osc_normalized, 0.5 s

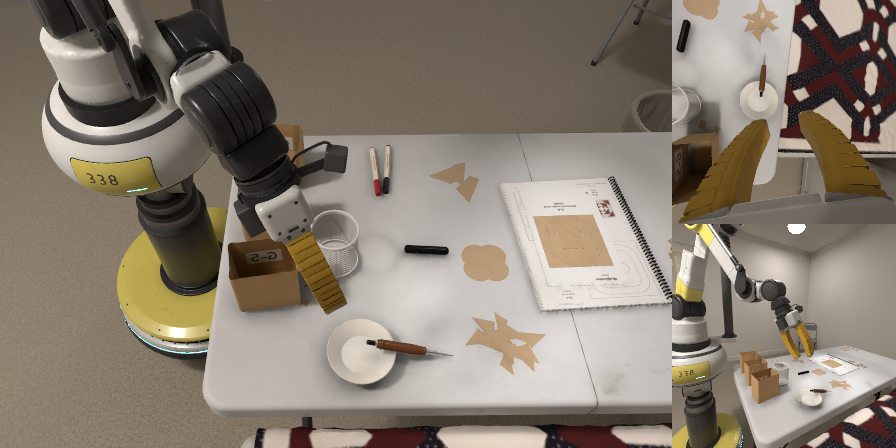R 473 390 223, 29 36 -89, 87 29 40, 42. Camera 802 402 806, -59 0 -80, 1 100 -1

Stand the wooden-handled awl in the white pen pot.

[0.039, 0.212, -0.385, 0.370, 0.389, -0.186, 0.25]
